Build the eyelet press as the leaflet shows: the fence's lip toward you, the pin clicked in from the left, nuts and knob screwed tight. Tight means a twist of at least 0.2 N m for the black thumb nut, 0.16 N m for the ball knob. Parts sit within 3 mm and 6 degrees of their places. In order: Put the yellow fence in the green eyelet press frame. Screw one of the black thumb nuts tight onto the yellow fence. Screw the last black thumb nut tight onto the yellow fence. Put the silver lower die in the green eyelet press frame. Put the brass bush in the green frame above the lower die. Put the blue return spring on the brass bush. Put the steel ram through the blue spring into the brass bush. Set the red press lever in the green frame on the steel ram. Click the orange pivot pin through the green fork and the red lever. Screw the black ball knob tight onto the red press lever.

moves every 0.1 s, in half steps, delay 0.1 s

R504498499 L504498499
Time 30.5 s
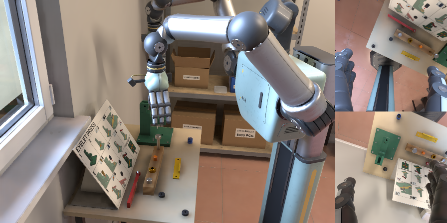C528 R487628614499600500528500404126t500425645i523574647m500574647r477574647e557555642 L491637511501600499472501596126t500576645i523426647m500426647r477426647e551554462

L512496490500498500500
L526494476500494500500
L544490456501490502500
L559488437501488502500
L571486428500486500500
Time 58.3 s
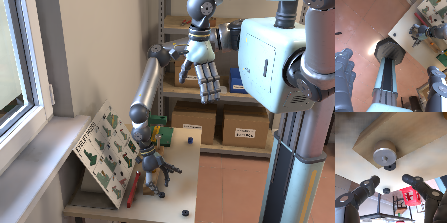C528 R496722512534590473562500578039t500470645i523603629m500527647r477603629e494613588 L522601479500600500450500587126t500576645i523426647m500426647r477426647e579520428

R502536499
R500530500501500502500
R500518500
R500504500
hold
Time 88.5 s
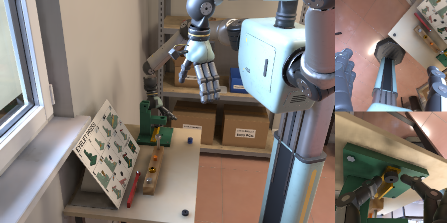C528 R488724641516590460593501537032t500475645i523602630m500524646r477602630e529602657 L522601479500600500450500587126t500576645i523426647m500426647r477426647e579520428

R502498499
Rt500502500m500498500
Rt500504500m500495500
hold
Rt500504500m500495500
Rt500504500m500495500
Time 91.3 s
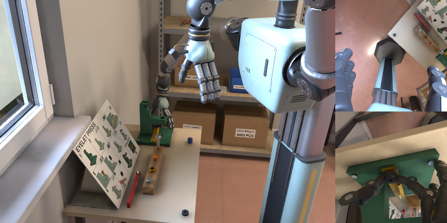C528 R489724640487590459595500470019t500480644i523580644m500516645r477578645e545597666 L521601480500600500450500587126t500576645i523426647m500426647r477426647e579520428

Rt500519492m500474488
Rt500506498i500499500m500492497
Rt500499500i500500499m500500501
Ri500500499m500501500
Ri500501500
Rt500500499m500501499
Rt500498500i500500501m500503500
Rt500497500m500504500
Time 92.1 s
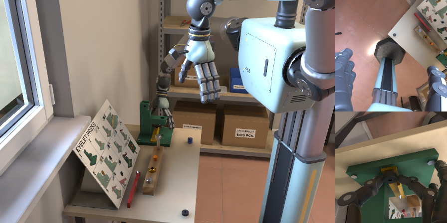C528 R489724640486590459595500469025t500477645i523580644m500519645r477578645e546597667 L522601480500600500450500587126t500576645i523426647m500426647r477426647e579520428

R502498499t500497500m500503500
hold
Rt500500499
Rt500501500
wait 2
R500498500500486500500
R500498500500470500500i500499500
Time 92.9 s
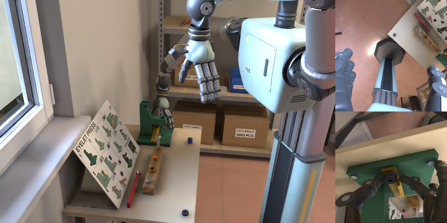C528 R489724641487590459596500471029t500475645i523580644m500522646r477578645e545597666 L522601480500600500450500587126t500576645i523426647m500426647r477426647e579520428

R498498499500464500500
R498496499500462500500i500507496m500501500r500508496
R498496499500462500500t500499500i500514492m500502501r500515491
R499498498500462500500i500514492r500517490
R499498498500462500500i500513492m500502501r500516490
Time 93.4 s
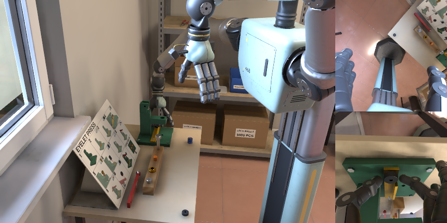C528 R488724641502590457600501505030t500475645i523588640m500523646r477586641e537601662 L522601480500600500450500587126t500576645i523426647m500426647r477426647e579520428

R499496498500462500500t500499500i500510493r500512491
R499496498500464500500i500509493r500508494
R499498498502468499500e464502475
R499498498502480499500
hold
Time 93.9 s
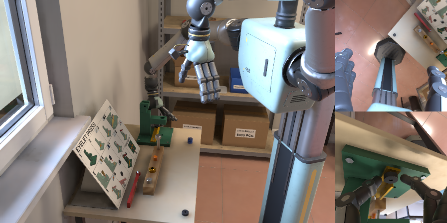C528 R488724640515590460593501537032t500474645i523601630m500524647r477602630e529602657 L522601480500600500450500587126t500576645i523426647m500426647r477426647e579520428

R504498499500500500500i500501499
R504498499
Rt500501500m500498500
Rt500504500m500495500
hold
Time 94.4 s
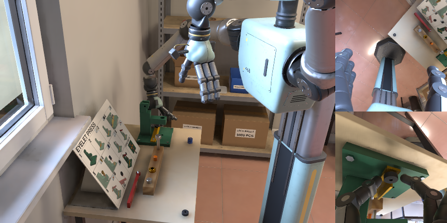C528 R488724641516590460593500538031t500474645i523602629m500523647r477602630e529602657 L522601480500600500450500587126t500576645i523426647m500426647r477426647e579520428

Rt500504500m500495500
Rt500504500m500495500
Rt500504500m500499500
Rt500504500
Rt500509497i500498502m500485494r500499501
Rt500518492i500494505m500470485r500496503
Rt500525487m500460476r500493506
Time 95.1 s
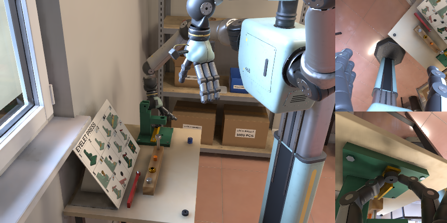C528 R488724640516590460593500538020t500480645i523601631m500518646r477601631e529602657 L522601480500600500450500587126t500576645i523426647m500426647r477426647e579520428

Ri500494505m500462478r500493505
Rt500525488i500494505m500462478r500494505
Ri500493505r500494505
Ri500493505r500493504
hold
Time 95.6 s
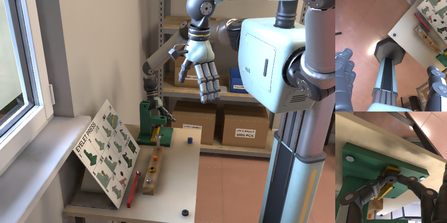C528 R488724640516590460593500538018t500481644i523591638m500517646r477591638e529602657 L522601480500600500450500587126t500576645i523426647m500426647r477426647e579520428

R502496499500502500500i500494504r500495503
R504496499500512500500r500493504
R504496499501524502500
R504496499501528502500
R506496500500532500500r500496502
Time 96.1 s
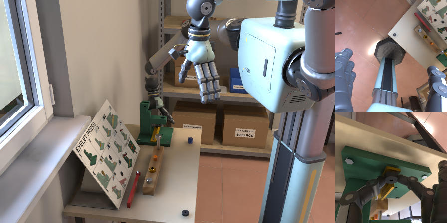C528 R488724640510590458597501524018t500481644i523585642m500517646r477582643e533601660 L522601480500600500450500587126t500576645i523426647m500426647r477426647e579520428

R506498498500534500500
R506498498500532500500
R506498498500532500500
R506498498500534500500m500462479r500498501
R506498498500532500500
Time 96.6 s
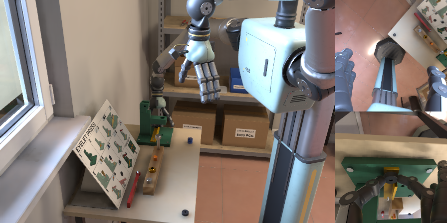C528 R488724641497590457600500494019t500481644i523585642m500517646r477580644e540599664 L522601480500600500450500587126t500576645i523426647m500426647r477426647e579520428

R506498498500528500500
hold
R504498499500508500500
hold
hold
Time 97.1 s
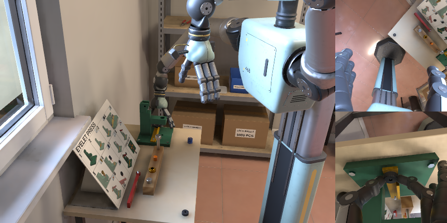C528 R488724640492590458598500481019t500481644i523585642m500517646r477579645e543598665 L522601479500600500450500587126t500576645i523426647m500426647r477426647e579520428

Rt500520491m500471486
R503498503501500502500t500507498m500490497
Rt500499500m500501500
hold
Rt500499500
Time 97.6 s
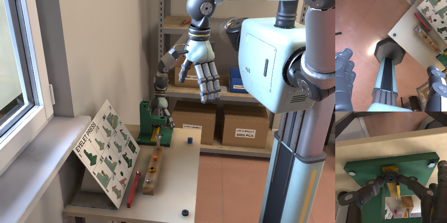C528 R489724640491590458598500481023t500479645i523585642m500519646r477579645e543598665 L522601480500600500450500587126t500576645i523426647m500426647r477426647e579520428

Rm500500499
Rt500498500m500502500
Rt500496500m500504500
Rt500496499m500504500
Rm500502500
Rt500499500i500508494m500502500r500512493
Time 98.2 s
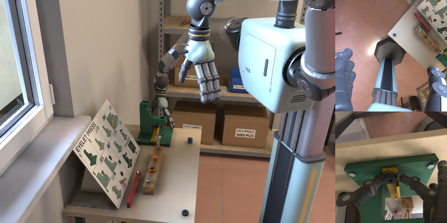C528 R489724641491590458598500481031t500474644i523585642m500523646r477579645e543598666 L522601480500600500450500587126t500576645i523426647m500426647r477426647e579520428

Ri500513491r500514492
R501498498i500513490r500514492
Ri500511492r500513491
Rr500511492
R502498499500498500500m500501501r500508493
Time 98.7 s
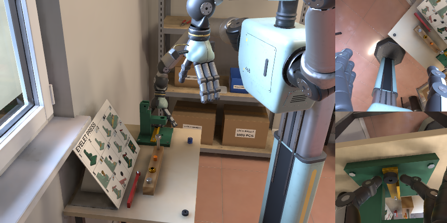C528 R489724640491590458598501481032t500474645i523598633m500524646r477597634e543598665 L522601480500600500450500587126t500576645i523426647m500426647r477426647e579520428

R502498499500488500500i500504496r500505495
R499496498500478500500i500504497
R499496498500472500500
R499498498500468500500
R500498500500468500500
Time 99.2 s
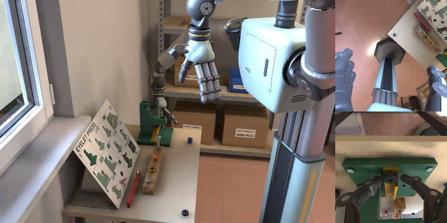C528 R489724641500590457600501502033t500474645i523602630m500525647r477602629e539600663 L522601480500600500450500587126t500576645i523426647m500426647r477426647e579520428

R499496498500468500500
R501496498500468500500
R499498498500468500500
R499498498500470500500
R499498498502474499500
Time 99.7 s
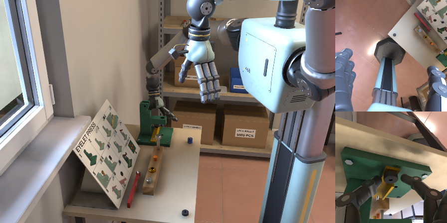C528 R488724640513590459595501531033t500474645i523603629m500525647r477602629e532602659 L522601480500600500450500587126t500576645i523426647m500426647r477426647e579520428

R502498499502484499500
hold
R502496499
hold
Rt500502500m500497500r500501500
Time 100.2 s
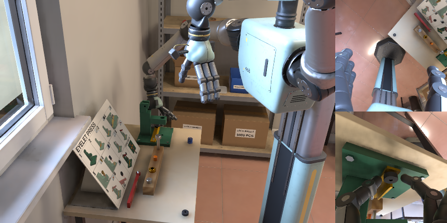C528 R488724641516591461592500538033t500474645i523603629m500525647r477602629e530603658 L522601480500600500450500587126t500576645i523426647m500426647r477426647e579520428

Rt500505500m500494500
hold
Rt500505500m500494500r500499501
Rt500505500m500494500
Rt500502500m500499499
Rt500509497i500497502m500484494r500498502
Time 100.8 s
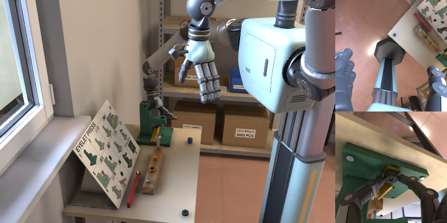C528 R488724641516591461593500538022t500479645i523602629m500519647r477603629e530603657 L522601480500600500450500587126t500576645i523426647m500426647r477426647e579520428

Rt500519492i500494505m500470485r500495504
Rt500526487i500494505m500460477r500493506
Ri500494505r500493506
Rt500526487i500494505r500494505
Ri500493505r500494505
Ri500493504r500494504
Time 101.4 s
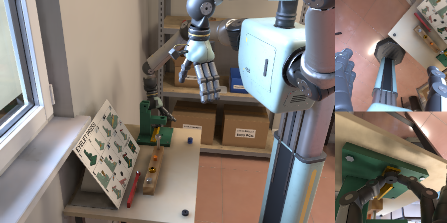C528 R488724641516591461592500538019t500481644i523593637m500517646r477594637e530603657 L522601480500600500450500587126t500576645i523426647m500426647r477426647e579520428

R502496499500504500500i500493504
R504496499500514500500i500493504r500497502
R504498499500524500500i500493504r500495503
R504498499500530500500i500493504r500495503
R505496503501532502500i500493503r500496502
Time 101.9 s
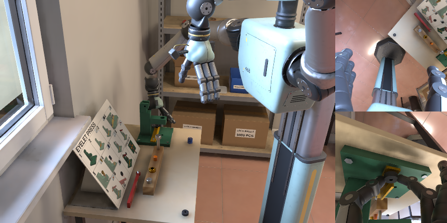C528 R488724640510590458597500524018t500481644i523583643m500517646r477587641e533602660 L522601479500600500450500587126t500576645i523426647m500426647r477426647e579520428

R505498503501532502500t500525488r500497501
R505498503500534500500r500497501
R505498503500534500500i500499501r500496502
R506498500501532502500r500495502
R506498498501530502500
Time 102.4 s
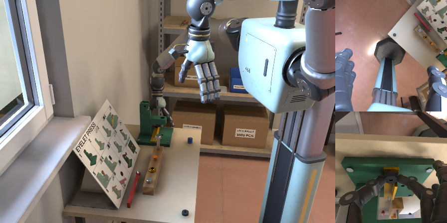C528 R488724641497590457600500494018t500481644i523578645m500517646r477581644e541600664 L522601480500600500450500587126t500576645i523426647m500426647r477426647e579520428

R506498498500526500500
R504498499500518500500
hold
hold
hold
hold
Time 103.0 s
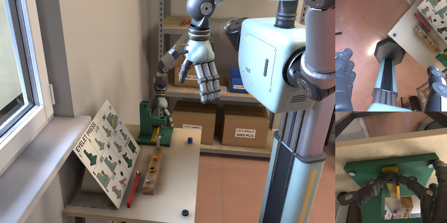C528 R489724640492590458598500482019t500480644i523579645m500517646r477578645e543598665 L522601479500600500450500587126t500576645i523426647m500426647r477426647e579520428

Rt500514495m500480492
Rt500499500i500499500m500499500
Ri500499500m500501500
Ri500501500
Rt500500499i500501500
Rm500501500
Rt500496500i500501500m500505500r500502499
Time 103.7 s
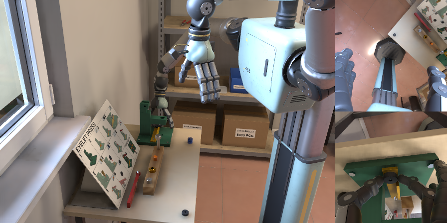C528 R489724641492590458598500481024t500477645i523580645m500519646r477578645e543598666 L522601480500600500450500587126t500576645i523426647m500426647r477426647e578520428

Rt500492500i500511493m500509500r500512494
Rt500491500i500513492r500517491
Rt500495500i500513492r500516490
Rt500499500i500513491r500512491
Ri500511492r500505496
